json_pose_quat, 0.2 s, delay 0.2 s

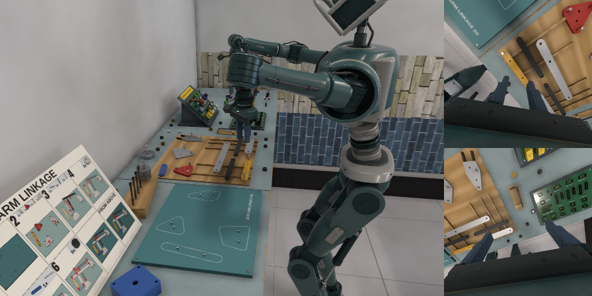R 537 -265 241, 0 0 -100, 0 -100 0, 110. L 385 114 158, 0 0 -100, 79 -61 -1, 38. Base. Camera 59 1230 652, 31 -85 -42, -94 -34 -1
{"right": {"position": [0.537, -0.265, 0.241], "rotation": [0.000, 1.000, 0.000, 0.000], "gripper": 0.110}, "left": {"position": [0.385, 0.114, 0.158], "rotation": [0.003, -0.898, -0.440, 0.001], "gripper": 0.038}, "base": [0.000, 0.000, 0.000]}

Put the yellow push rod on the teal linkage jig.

{"right": {"position": [0.537, -0.266, 0.240]}, "left": {"position": [0.378, 0.107, 0.105], "rotation": [-0.001, -0.755, -0.656, 0.000]}}
